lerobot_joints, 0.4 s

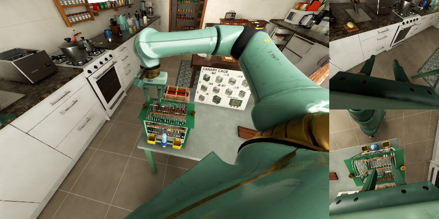R joints 107 44 -99 109 133 -106 139, 430 -195 373, -1 0 -100, 66 75 -1, 40. L joints 85 60 -87 101 55 -58 -104, 628 331 375, 82 0 -57, 0 -100 1, 50. Torso joints 437. Base. Head -33 47. Camera 103 -43 694, 57 -36 -74, -54 -84 0
{"right_j1.pos": 106.6, "right_j2.pos": 44.5, "right_j3.pos": -99.1, "right_j4.pos": 109.0, "right_j5.pos": 133.2, "right_j6.pos": -106.1, "right_j7.pos": 138.6, "right_grip.pos": 37, "left_j1.pos": 84.5, "left_j2.pos": 59.9, "left_j3.pos": -86.6, "left_j4.pos": 100.9, "left_j5.pos": 54.9, "left_j6.pos": -57.5, "left_j7.pos": -104.4, "left_grip.pos": 45, "t1.pos": 437.4, "forward.pos": 0.0, "left.pos": 0.0, "turn_left.pos": 0.0, "pan.pos": -32.5, "tilt.pos": 47.4}

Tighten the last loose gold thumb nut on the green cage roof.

{"right_j1.pos": 112.5, "right_j2.pos": 51.6, "right_j3.pos": -100.4, "right_j4.pos": 125.2, "right_j5.pos": 136.4, "right_j6.pos": -105.7, "right_j7.pos": 147.0, "right_grip.pos": 61, "left_j1.pos": 84.5, "left_j2.pos": 59.9, "left_j3.pos": -86.6, "left_j4.pos": 100.8, "left_j5.pos": 54.9, "left_j6.pos": -57.5, "left_j7.pos": -104.5, "left_grip.pos": 45, "t1.pos": 437.5, "forward.pos": 0.2, "left.pos": 0.1, "turn_left.pos": 0.0, "pan.pos": -32.5, "tilt.pos": 47.4}
